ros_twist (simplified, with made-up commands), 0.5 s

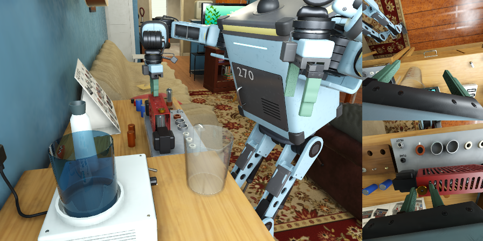R 410 -253 186, 0 0 -100, 10 99 0, 33. L 327 364 332, 1 0 -100, 57 82 0, 110. Base. Camera 757 692 496, -41 -82 -40, -90 44 1

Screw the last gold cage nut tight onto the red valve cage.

right_twist: {linear: {x: -0.001, y: 0.000, z: 0.001}, angular: {x: 0.00, y: 0.00, z: 1.81}}
right_gripper: {position: 0.033}
left_twist: {linear: {x: 0.000, y: 0.000, z: 0.000}, angular: {x: 0.00, y: 0.00, z: 0.00}}
left_gripper: {position: 0.110}
cmd_vel: {linear: {x: 0.000, y: 0.000}, angular: {z: 0.000}}
